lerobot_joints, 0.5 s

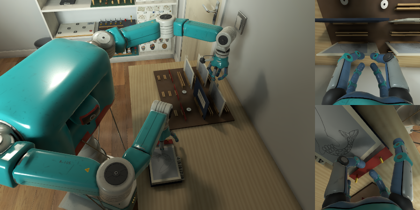R joints 85 9 -77 83 81 -85 -28, 381 73 796, -2 1 -100, -46 89 1, 17, tips 0 -16 112, 76 0 122, 0 14 111, -76 0 121. L joints 74 69 -59 71 90 -95 1, 546 455 914, 1 0 -100, -96 28 -1, 23, tips 0 18 123, 18 0 123, 0 -19 123, -19 0 123. Torso joints 362. Base. Camera 526 -369 1549, -22 64 -74, 94 33 0
{"right_j1.pos": 85.0, "right_j2.pos": 9.2, "right_j3.pos": -76.9, "right_j4.pos": 82.8, "right_j5.pos": 81.1, "right_j6.pos": -85.4, "right_j7.pos": -28.0, "right_grip.pos": 13, "right_thumb_x.pos": 0.0, "right_thumb_y.pos": -15.8, "right_thumb_z.pos": 112.0, "right_index_x.pos": 76.5, "right_index_y.pos": 0.0, "right_index_z.pos": 121.7, "right_middle_x.pos": 0.0, "right_middle_y.pos": 14.2, "right_middle_z.pos": 111.5, "right_ring_x.pos": -76.2, "right_ring_y.pos": 0.0, "right_ring_z.pos": 121.3, "left_j1.pos": 73.6, "left_j2.pos": 69.2, "left_j3.pos": -59.2, "left_j4.pos": 70.6, "left_j5.pos": 90.3, "left_j6.pos": -94.5, "left_j7.pos": 0.9, "left_grip.pos": 18, "left_thumb_x.pos": 0.0, "left_thumb_y.pos": 17.9, "left_thumb_z.pos": 122.7, "left_index_x.pos": 18.1, "left_index_y.pos": 0.0, "left_index_z.pos": 122.9, "left_middle_x.pos": 0.0, "left_middle_y.pos": -18.5, "left_middle_z.pos": 122.8, "left_ring_x.pos": -18.7, "left_ring_y.pos": 0.0, "left_ring_z.pos": 122.7, "t1.pos": 361.5, "forward.pos": 0.0, "left.pos": 0.0, "turn_left.pos": 0.0}

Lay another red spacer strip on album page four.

{"right_j1.pos": 85.0, "right_j2.pos": 9.1, "right_j3.pos": -76.9, "right_j4.pos": 82.8, "right_j5.pos": 81.1, "right_j6.pos": -85.5, "right_j7.pos": -28.0, "right_grip.pos": 21, "right_thumb_x.pos": 0.0, "right_thumb_y.pos": -22.1, "right_thumb_z.pos": 111.9, "right_index_x.pos": 78.9, "right_index_y.pos": 0.0, "right_index_z.pos": 120.1, "right_middle_x.pos": 0.0, "right_middle_y.pos": 20.6, "right_middle_z.pos": 111.5, "right_ring_x.pos": -78.4, "right_ring_y.pos": 0.0, "right_ring_z.pos": 120.4, "left_j1.pos": 70.1, "left_j2.pos": 68.5, "left_j3.pos": -59.5, "left_j4.pos": 71.5, "left_j5.pos": 89.2, "left_j6.pos": -91.0, "left_j7.pos": 1.7, "left_grip.pos": 11, "left_thumb_x.pos": 0.0, "left_thumb_y.pos": 12.5, "left_thumb_z.pos": 122.7, "left_index_x.pos": 11.7, "left_index_y.pos": 0.0, "left_index_z.pos": 123.0, "left_middle_x.pos": 0.0, "left_middle_y.pos": -13.0, "left_middle_z.pos": 122.9, "left_ring_x.pos": -13.8, "left_ring_y.pos": 0.0, "left_ring_z.pos": 122.8, "t1.pos": 361.5, "forward.pos": -0.1, "left.pos": 0.0, "turn_left.pos": 0.0}
